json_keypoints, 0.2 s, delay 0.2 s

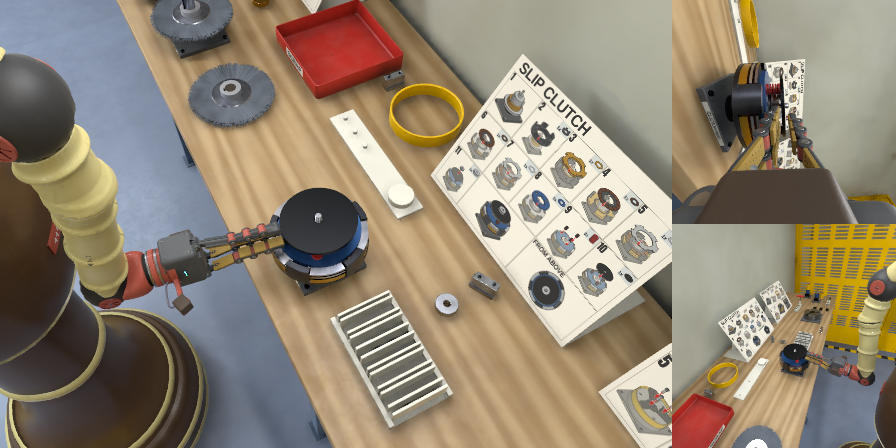R 547 -12 124, 98 21 4, -4 -1 100, 13. Base. Camera 609 -535 962, 5 53 -84, 99 -10 0
{"arm": {"points": [430.0, -36.8, 118.9, 548.0, -11.9, 107.3, 546.6, -12.2, 140.3]}, "base": [0.0, 0.0, 0.000]}

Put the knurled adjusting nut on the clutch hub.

{"arm": {"points": [415.7, -39.8, 118.4, 533.7, -15.0, 107.1, 532.3, -15.3, 140.1]}, "base": [0.1, 0.0, 0.000]}
